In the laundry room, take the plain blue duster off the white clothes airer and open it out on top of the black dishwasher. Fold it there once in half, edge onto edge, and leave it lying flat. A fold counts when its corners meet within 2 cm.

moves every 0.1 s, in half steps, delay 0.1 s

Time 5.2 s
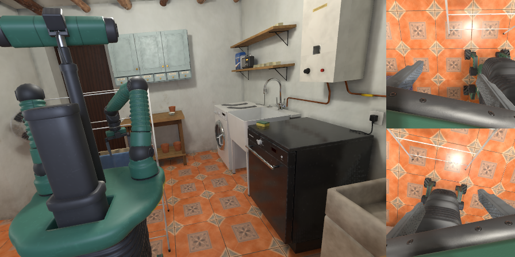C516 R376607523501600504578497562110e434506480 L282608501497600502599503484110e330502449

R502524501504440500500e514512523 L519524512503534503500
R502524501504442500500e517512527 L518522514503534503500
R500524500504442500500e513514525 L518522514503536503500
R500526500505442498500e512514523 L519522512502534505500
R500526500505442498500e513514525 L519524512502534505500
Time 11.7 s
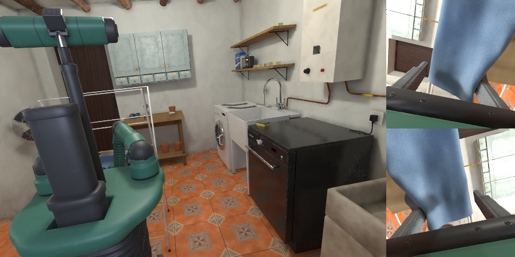C516 R360637582485500599500400500079e389561512 L311638575486500599500600500083e293564499

R503474497500500500462 L503472497500500500460
R502472496 L502472496500500500472
R502472496500502500469 L502474496502500501465
R502476496 L502476496
R502482496502500501481 L502480496500500500481
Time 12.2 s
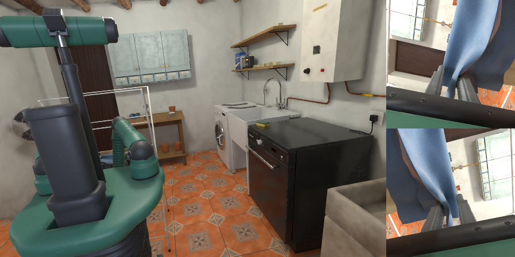C516 R360631581486500599500400500013e390555510 L311631574486500599500600500013e294558498

R503488497 L502486496
R503492497 L502492496
R502494496 L502496494
R502496496
hold
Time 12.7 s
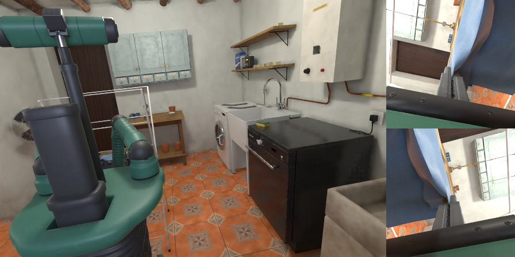C516 R360629581486500599500400500003e390554510 L311629573486500599500600500002e294557497

hold
hold
hold
R503496497 L503494497
R504494495
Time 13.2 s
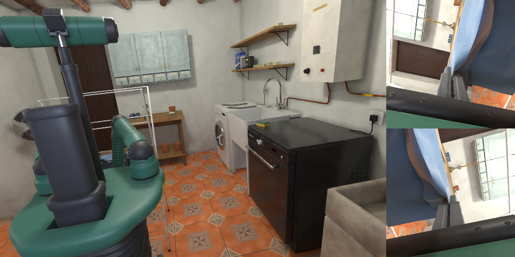C516 R360629581486500599500400500003e390554510 L311629573486500599500600500002e294557497

L503494497
R501496498
hold
hold
hold
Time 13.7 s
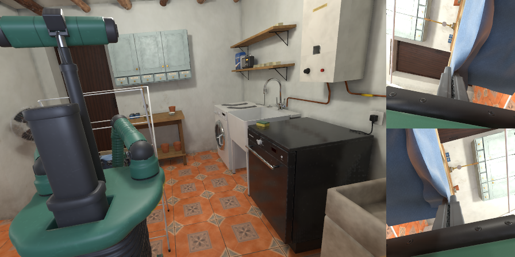C516 R360629580486500599500400500003e390553510 L311629573486500599500600500002e294556497

hold
R504496491 L502496490
R506496481498500499500 L504496480
R512502466496500500500 L510502465498500499500e491506496
R519512454494500500500 L519512454494500498500e492512499
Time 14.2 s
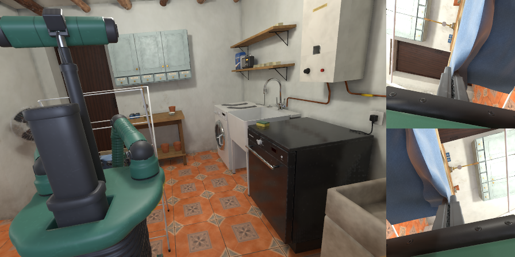C516 R361629578486501599500400501003e390552509 L312629570486500599500600500002e293556497

R531526446490500498500e493498495 L533526449490500498500e500518506
R541538444486500498500 L540538445486500498500e506524511
R547544444484500497500 L547542444486500498500e510528517
R552544448484502497500 L552540448486500498500e514536519
R563536459487502499500e498510504 L563536459487500499500e520540524
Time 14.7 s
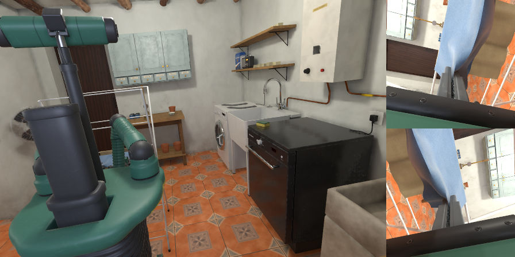C516 R370638563485513598498401513003e390553510 L321638556486512598502599488002e294563500

R572530468489500500500e500512504 L572530469489500500500e530544526
R578526474492500499500e501516507 L578526474492500499500e538548529
R578524479492502499500e506520511 L578522479492500499500e541546526
R563518483e502518510 L563518483494500500500e535538521
R544512488496500498500e498514504 L545512486
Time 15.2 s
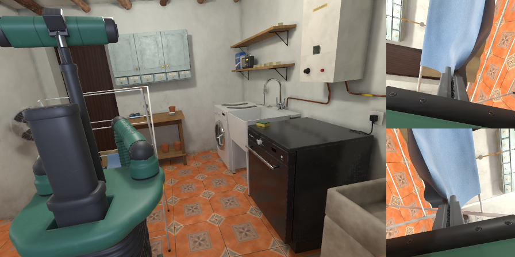C516 R389646556486522597497402521003e390558512 L340646549486521597503598480002e304575507

R523504492498500499500 L523504492498502499500
L508498497
hold
R500498500
hold
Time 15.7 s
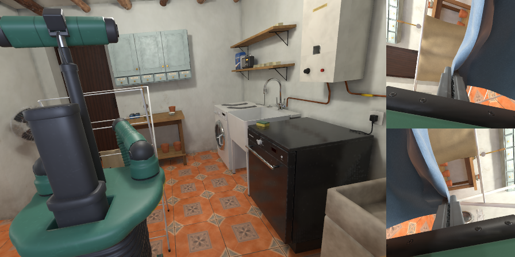C516 R394648555486523596497403522003e390559512 L344648548487522597503598478002e306577507

hold
hold
R501494498 L501494498
R501488498e500488500 L501488498e500490500
R501480498e500482500 L501480498e500484500
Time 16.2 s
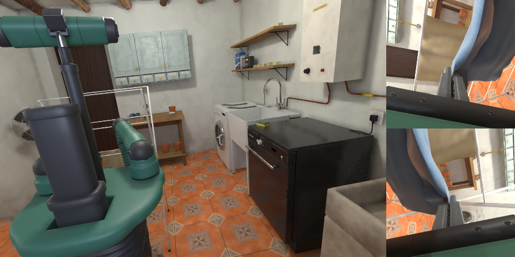C516 R394647555486523596497403522003e390558512 L344647548487522597503598478002e306576507

R501474498e500476500 L503474499e500476500
R501468498e502470501 L503468499e500470500
R501460498e502462501 L501460498e500464500
R503454499e500456500 L501454498e498458499
R503450499e501450498 L501450498e498452499
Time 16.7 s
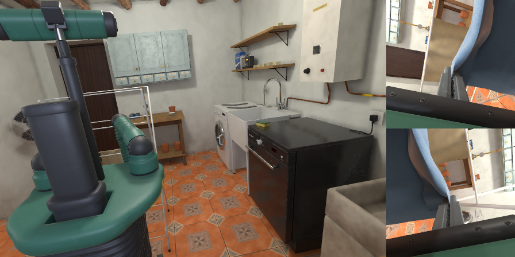C516 R393639555486523596497403522003e390549511 L344639548486522597503598478002e305567507

R501452498e503452499 L501452498e500454500
R501456498e503456499 L501454498e500458500
R501460498e500462500 L503460499e500464500
R501462498e500462500 L503462499e500464500
R501466498e499468502 L503464499e500468500
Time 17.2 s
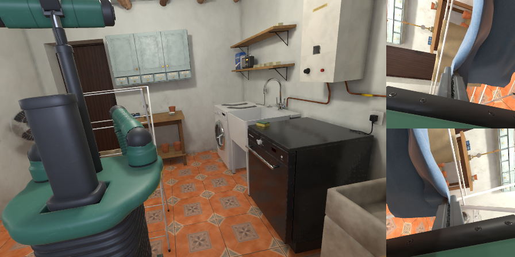C516 R393628555486523596497403522003e390537511 L344628548486522597503598478002e306556507

R503462499e499464502 L501462498e500464500
R503454499e500456500 L500454500e500456500
R501456498e502456501 L501454498e500456500
R501460498e502460501 L501458498e498462499
R501460498e500462500 L501460498e500464500
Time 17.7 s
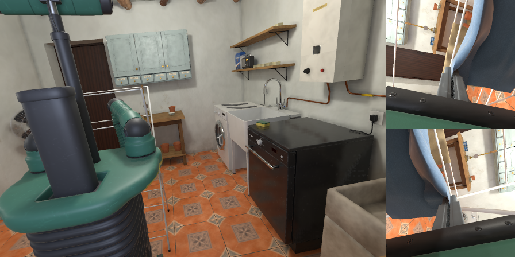C516 R393617555486523596497403522003e390527511 L344617548487522597503598478002e305546507

R501458498e500460500 L503460499e500462500
R503458499e500460500 L503458499e500462500
R503460499e500460500 L501458498e500460500
R501462498e500464500 L501462498e500464500
R501460498e502462501 L501462498e500464500
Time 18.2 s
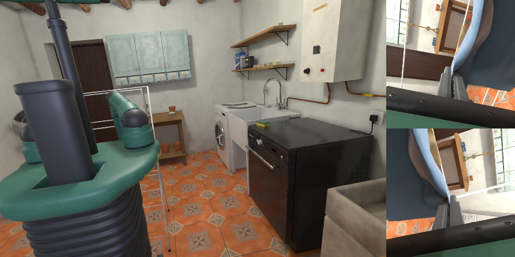C516 R394607555486523596497403522003e390517511 L344607548487522597503598478002e305536507

R501458498e502460501 L501458498e500462500
R501458498e500460500 L501456498e500460500
R502458496e500460500 L503456499e500460500
R503462497e499464502 L503462499e500464500
R503458499e502460501 L501458498e500460500
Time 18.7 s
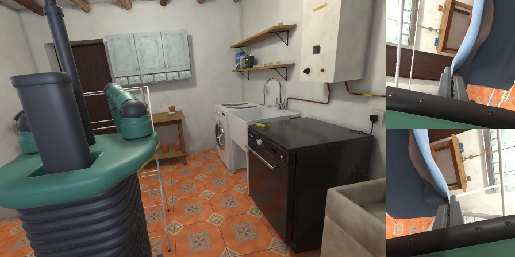C516 R393597555486523596497403522003e390507511 L344597548486522597503598478002e305525507

R501460498e502460501 L501458498e500462500
R501460498e500460500 L501460498e498462499
R501460498e500462500 L502460496e500464500
R501458498e500460500 L502458496e500462500
R503456499e502458501 L503456499e500458500
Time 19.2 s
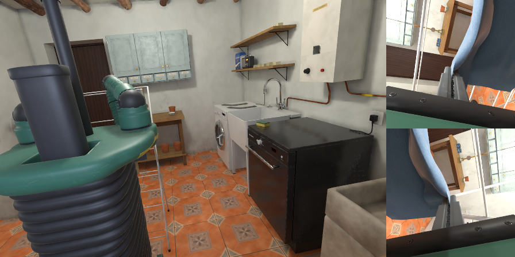C516 R393586555486523596497403522003e390496511 L344587548487522597503598478002e305515507

R503456499e502458501 L503456499e500458500
R503460497e500462500 L501460498e500462500
R502460496e500460500 L501458498e500462500
R501460498e500462500 L501460498e500462500
R501460498e502460501 L501460498e500462500
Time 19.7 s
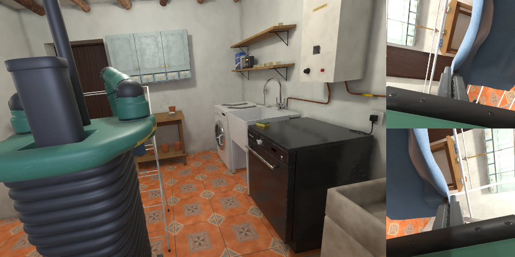C516 R393576555486523596497403522003e390486511 L344576548486522597503598478002e305504507

R501462498e502464501 L503462499e500464500
R503462499e500462500 L503460499e500464500
R503462499e500464500 L502460496e500464500
R502462496e500464500 L502462496e500466500
R502462496e502464501 L501462498e500466500
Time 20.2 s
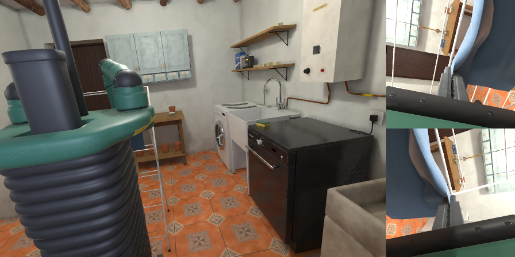C516 R393566555486523596497403522003e390476511 L344566548486522597503598478002e306495507

R501462498e502464501 L503464499e500466500
R501464498e500464500 L503464499e500466500
R503464499e500466500 L503464499e500466500
R503464499e499466502 L501464498e498466499
R501468498e498470504 L502466496e500468500
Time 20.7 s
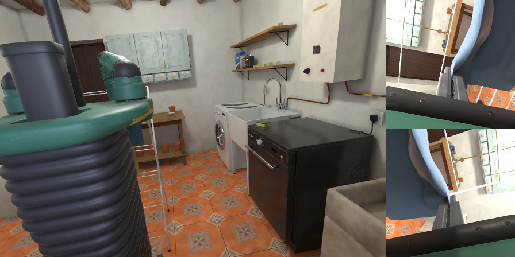C516 R394557555486523596497403522003e390467511 L344557548487522597503598478002e306486507

R502474496e498476504 L502472496e502474501
R501480498e501480503 L501480498
R503488499e502488501 L501488498
hold
hold
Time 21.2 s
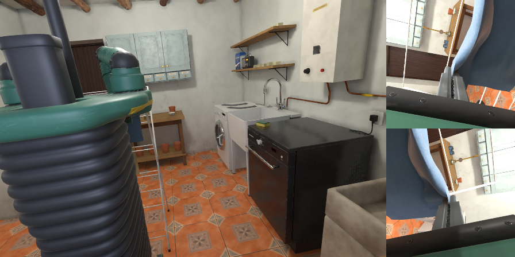C516 R394552555486523596497403522003e390464512 L344553548487522597503598478002e306482507

hold
hold
hold
hold
E496500
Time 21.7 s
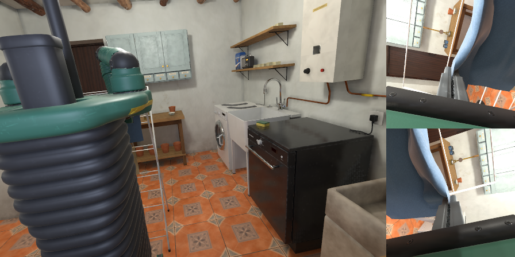C516 R394552555486523596497403522003e390463512 L344552548487522597503598478002e306482507

E479499
E451498
E418497
E389496
E367495
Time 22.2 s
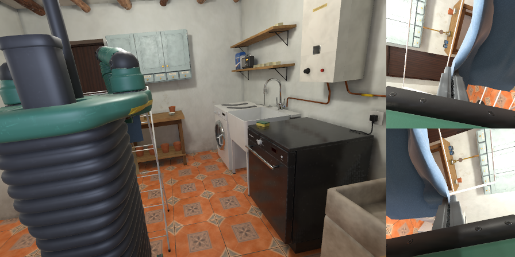C516 R394552555486523596497403522003e390463512 L344552548487522597503598478002e306482507

E354494
E352494
E360494
R501496497 E378495
E405496
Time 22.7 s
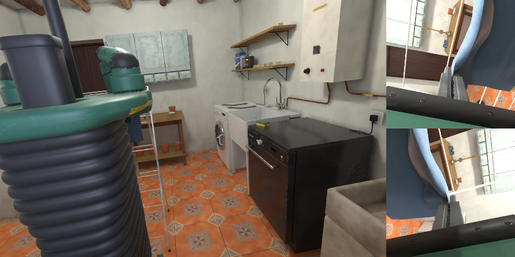C516 R394552555486523596497403522003e390463512 L344552548487522597503598478002e306482507

E438498
hold
hold
hold
hold
